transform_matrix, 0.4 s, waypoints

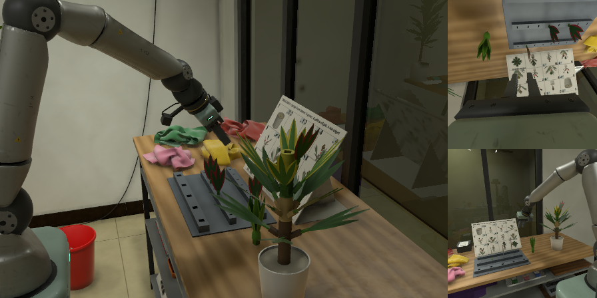R 560 212 271, 55 14 -83, -10 99 10, 20. Base. Camera 230 -918 703, 26 89 -37, 96 -29 -2
matrix: -0.831 -0.095 0.548 0.560 -0.022 0.990 0.138 0.212 -0.556 0.102 -0.825 0.271; gripper: 0.020
base: 0.000 0.000 0.000

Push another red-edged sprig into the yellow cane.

matrix: -0.772 -0.046 0.634 0.549 -0.006 0.998 0.065 0.340 -0.635 0.047 -0.771 0.196
